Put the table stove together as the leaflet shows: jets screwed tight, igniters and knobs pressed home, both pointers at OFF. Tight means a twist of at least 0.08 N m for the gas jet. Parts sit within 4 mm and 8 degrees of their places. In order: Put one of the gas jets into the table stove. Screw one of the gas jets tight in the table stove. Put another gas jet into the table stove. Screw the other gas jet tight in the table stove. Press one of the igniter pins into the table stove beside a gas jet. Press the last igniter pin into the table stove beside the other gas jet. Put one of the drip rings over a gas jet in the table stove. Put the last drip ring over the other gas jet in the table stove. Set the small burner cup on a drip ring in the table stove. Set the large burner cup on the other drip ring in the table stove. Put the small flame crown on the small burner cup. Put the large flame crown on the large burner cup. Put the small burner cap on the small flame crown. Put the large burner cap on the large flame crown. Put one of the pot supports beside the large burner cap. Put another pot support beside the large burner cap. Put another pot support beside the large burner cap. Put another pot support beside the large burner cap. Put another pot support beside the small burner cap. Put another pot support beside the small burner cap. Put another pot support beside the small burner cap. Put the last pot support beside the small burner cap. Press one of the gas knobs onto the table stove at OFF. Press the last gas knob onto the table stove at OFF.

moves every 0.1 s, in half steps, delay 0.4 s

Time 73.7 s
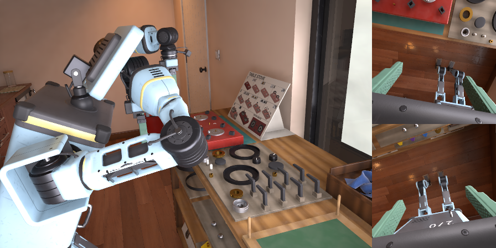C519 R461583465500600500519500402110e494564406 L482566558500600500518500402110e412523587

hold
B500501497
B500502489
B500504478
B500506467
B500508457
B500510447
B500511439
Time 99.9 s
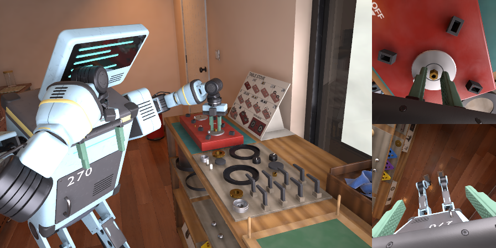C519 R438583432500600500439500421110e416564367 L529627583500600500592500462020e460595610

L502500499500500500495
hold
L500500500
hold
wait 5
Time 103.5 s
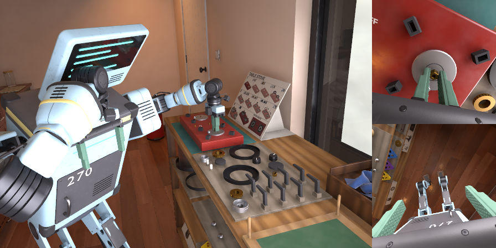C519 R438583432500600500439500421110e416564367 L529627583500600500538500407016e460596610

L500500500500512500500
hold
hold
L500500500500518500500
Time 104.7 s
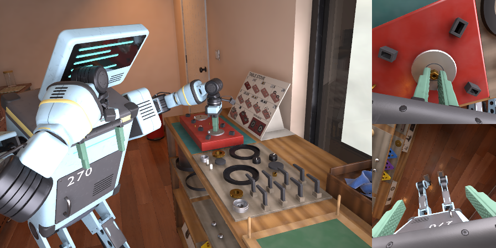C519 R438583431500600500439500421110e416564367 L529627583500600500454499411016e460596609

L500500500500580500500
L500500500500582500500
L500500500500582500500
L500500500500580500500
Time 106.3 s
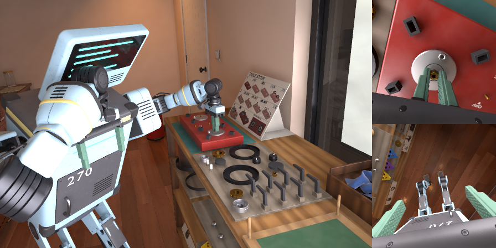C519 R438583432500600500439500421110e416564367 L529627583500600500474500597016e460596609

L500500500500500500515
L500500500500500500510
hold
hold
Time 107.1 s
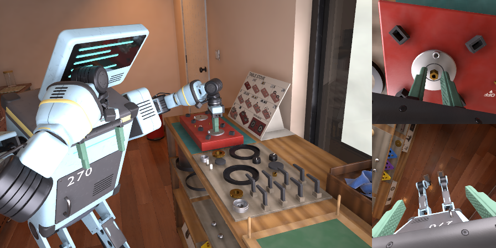C519 R438583432500600500439500421110e416564367 L529627583500600500487500599026e460596609

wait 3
L500500500500486500500
L500500500500462500500
L500500500500444500500
L500500500500438500500
L500500500500438500500
L500500500500438500500
L500500500500438500500
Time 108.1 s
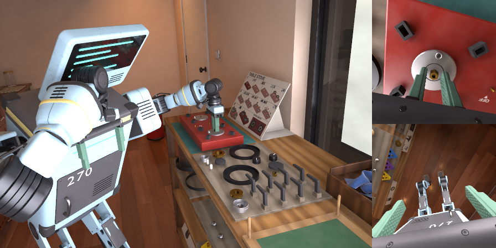C519 R438583432500600500439500421110e416564367 L529627583500600500464500593026e460597609

L500500500500438500500
L500500500500438500500
L500500500501438502500
L500500500501438502500
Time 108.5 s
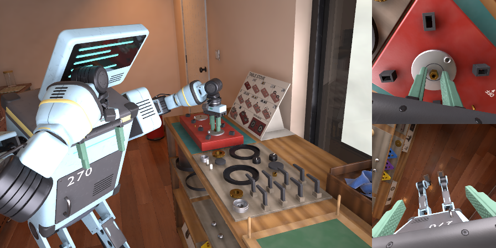C519 R438583432500600500439500421110e416564367 L529627583500600500426500567026e461598609

L502500499500436500500
L500500500500436500500
L500500500500438500500
L500500500500438500500
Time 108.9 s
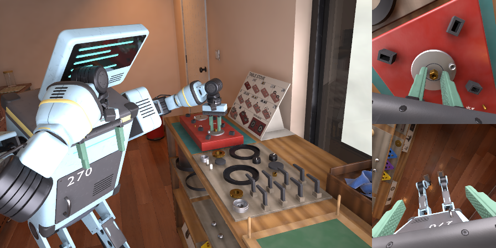C519 R438583432500600500439500421110e416564367 L529627583499600500404499527026e461599609

L500500500500438500500
L500500500500438500500
L500500500500438500500
L500500500500438500500
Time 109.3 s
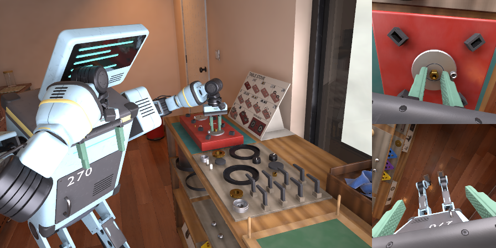C519 R438583432500600500439500421110e416564367 L529627583500600500402500480026e462600608

L500500500500438500500
L500500500500438500500
L500500500500438500500
L498500501500438500500
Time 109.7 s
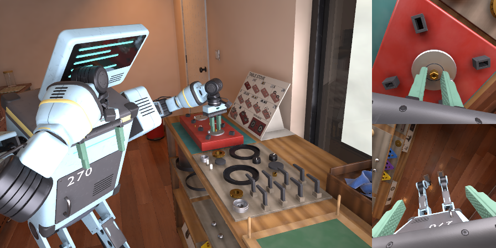C519 R438583432500600500439500421110e416564367 L529627583500600500421500438026e462602608

L498500501500438500500
L500500500500438500500
L502500499500438500500
L502500499500438500500
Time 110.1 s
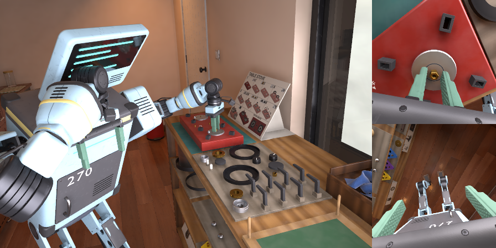C519 R438583431500600500439500421110e416564367 L529627584500600500457500410026e462603607

L500500500500452500500
L500500500500476500500
hold
hold
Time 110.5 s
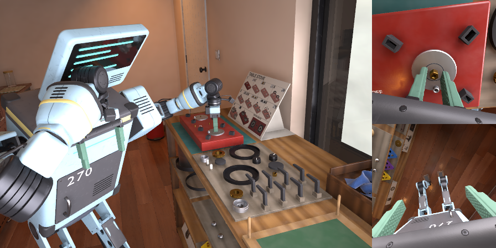C519 R438583432500600500439500421110e416564367 L529627583500600500502500400026e463605607

hold
hold
L498500501
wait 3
L501500502498500501495
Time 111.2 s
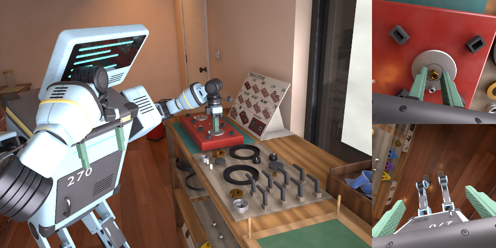C519 R438583432500600500439500421110e416564367 L529627583500600500513500401026e463605607

hold
L500500500500500500495
hold
L500500500500500500495
hold
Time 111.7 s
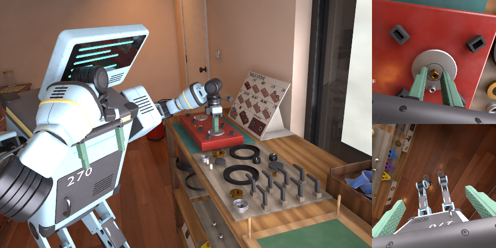C519 R438583431500600500439500421110e416564367 L528627584500600499513499401021e463605607

hold
hold
hold
L500500500500500500505
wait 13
L500500500500518500500
L501500502500550500500
L501500502500572500500
L500500500502578499500
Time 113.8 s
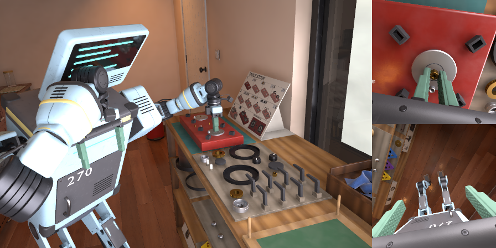C519 R438583432500600500439500421110e416564367 L529627583500600499513499401016e463605607

L500500500502580499500
L500500500500580500500
L500500500500580500500
L500500500500580500500
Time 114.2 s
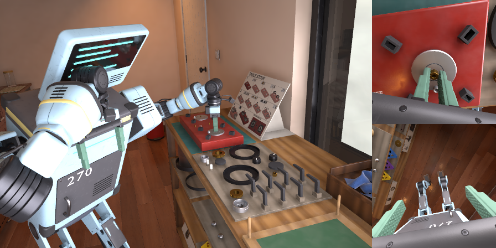C519 R438583431500600500439500421110e416564367 L529627583500600499474499403016e463604607

L500500500500582500500
L500500500500582500500
L500500500500580500500
L500500500500580500500
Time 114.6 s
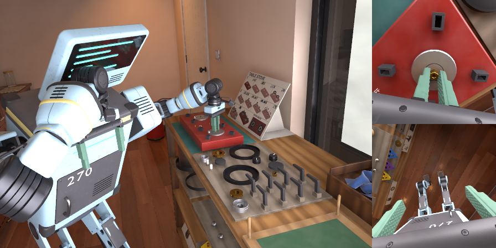C519 R438583431500600500439500421110e416564367 L529627583500600500425500434015e462603607

L500500500500580500500
L500500500500580500500
L500500500500580500500
L500500500500580500500
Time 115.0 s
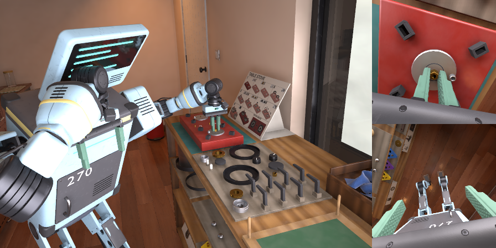C519 R438583432500600500439500421110e416564367 L529627583499600500401499489015e462603608

L500500500500580500500
L500500500500582500500
L500500500500582500500
L500500500500580500500
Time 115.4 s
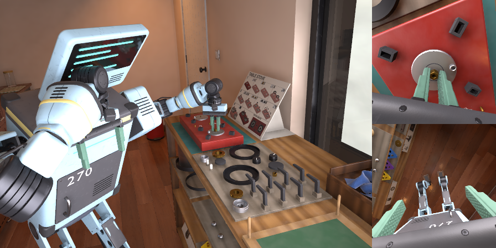C519 R438583432500600500439500421110e416564367 L529627583499600500411499546015e462602608

L500500500500580500500
L500500500500562500500
L500500500500530500500
hold
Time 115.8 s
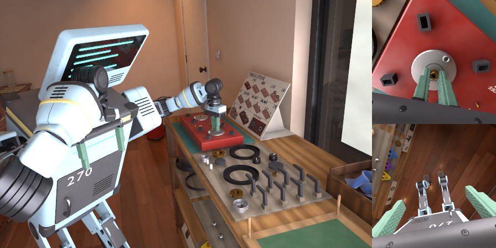C519 R438583432500600500439500421110e416564367 L529627583499600500453499588015e462601608

hold
L500500500500500500514
L500500500500500500510
hold
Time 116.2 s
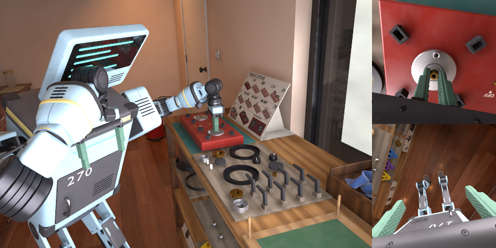C519 R438583432500600500439500421110e416564367 L529627583500600501487499599015e462601608

hold
hold
hold
hold
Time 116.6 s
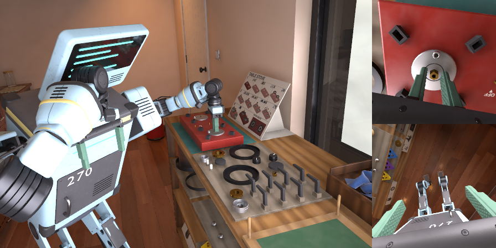C519 R438583432500600500439500421110e416564367 L529627583500600501487499599025e462601608

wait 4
L500500500500486500500
L500500500500462500500
L500500500500444500500
L500500500500438500500
L500500500500438500500
L500500500500438500500
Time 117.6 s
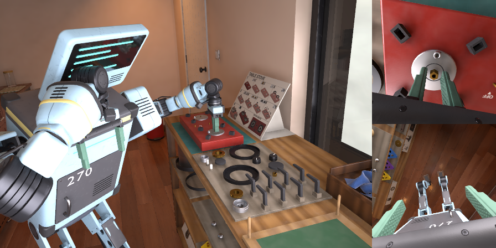C519 R438583432500600500439500421110e416564367 L529627583500600500475499597025e462602608

L498500501500438500500
L498500501500438500500
L500500500500438500500
L500500500501438502500
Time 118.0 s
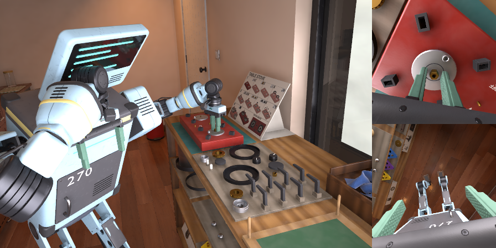C519 R438583432500600500439500421110e416564367 L529627583500600500434500575025e462603607

L500500500501438502500
L502500499500438500500
L500500500500438500500
L500500500500436500500
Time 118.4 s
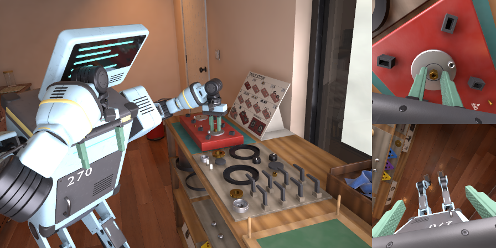C519 R438583432500600500439500421110e416564367 L529627583499600500407499538025e463604607

L500500500500436500500
L500500500500438500500
L500500500500438500500
L500500500500438500500
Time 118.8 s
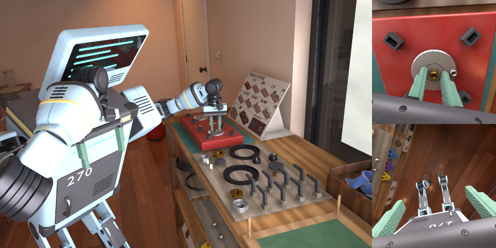C519 R438583432500600500439500421110e416564367 L529627583499600500400499492025e463604607

L500500500500438500500
L500500500500438500500
L500500500500438500500
L499500498500438500500
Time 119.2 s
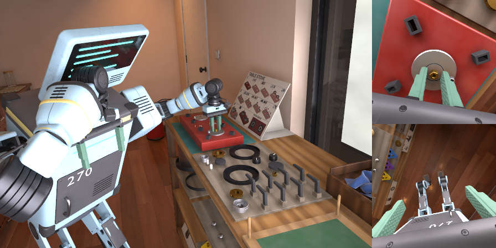C519 R438583432500600500439500421110e416564367 L529627583499600499415499448025e463605607

L499500498500438500500
L500500500500438500500
L500500500500438500500
L500500500500438500500
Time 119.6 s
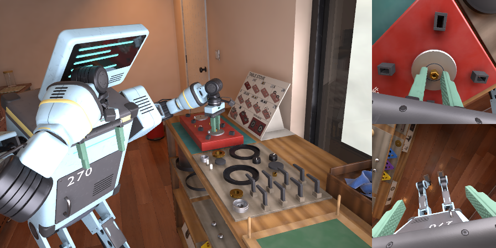C519 R438583432500600500439500421110e416564367 L529627583500600499447499415025e463605607

L500500500500438500500
L500500500500452500500
L500500500500476500500
hold
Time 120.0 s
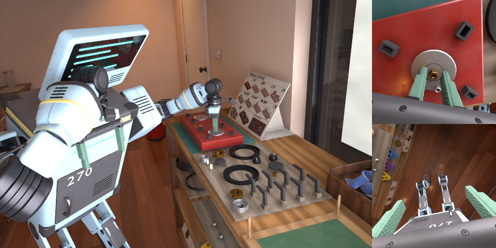C519 R438583432500600500439500421110e416564367 L528627583500600499491499400025e463605607

L501500502
hold
hold
hold
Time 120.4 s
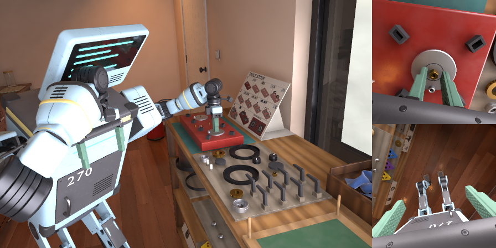C519 R438583432500600500439500421110e416564367 L528627583500600499513499401025e463605607

hold
L500500500500500500495
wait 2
L500500500500500500495
hold
L500500500500500500495
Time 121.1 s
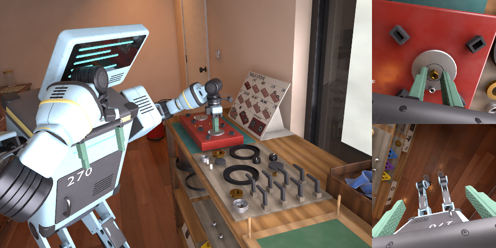C519 R438583432500600500439500421110e416564367 L529627583500600499513499401021e463605607

hold
hold
hold
hold
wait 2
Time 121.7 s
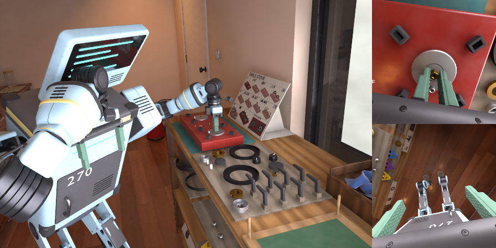C519 R438583431500600500439500421110e416564367 L529627583500600499513499401015e463605607

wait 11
L500500500500518500500
L500500500500550500500
L500500500500572500500
L500500500500580500500
L500500500500580500500
L500500500500580500500
L500500500500580500500
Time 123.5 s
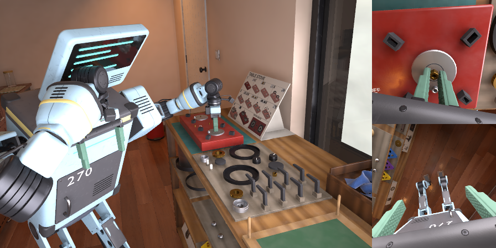C519 R438583431500600500439500421110e416564367 L529627583500600499482499402015e463605607

L500500500500580500500
L498500501500580500500
L500500500500580500500
L500500500500582500500
